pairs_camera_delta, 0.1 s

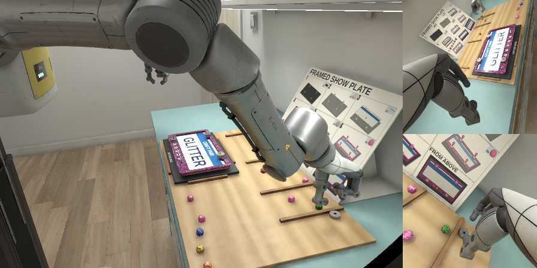R 308 157 730, 7 92 40, 95 -18 25, 19, tips 16 26 122, 17 76 124, 7 47 80, -11 43 71. L -175 -204 1254, 6 92 39, -84 -16 52, 18, tips 16 -27 122, 17 -75 124, 7 -47 80, -11 -43 72. Base. Camera 500, -7 -92 -39

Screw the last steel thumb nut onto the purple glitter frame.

R: position x=+7 y=+15 z=-1 rotation rx=-0.4 ry=+0.4 rz=-0.2 grip=-1 thumb thumb_x=-1 thumb_y=+0 thumb_z=+0 index index_x=+0 index_y=+0 index_z=+0 middle middle_x=+0 middle_y=+0 middle_z=+0 ring ring_x=+0 ring_y=+0 ring_z=+0 | L: position x=+0 y=+0 z=+0 grip=-1 thumb thumb_x=+0 thumb_y=+0 thumb_z=+0 index index_x=-1 index_y=+0 index_z=+0 middle middle_x=+0 middle_y=+0 middle_z=+1 ring ring_x=+0 ring_y=+0 ring_z=+0 | base forward=+0 left=+0 turn_left=+0.0
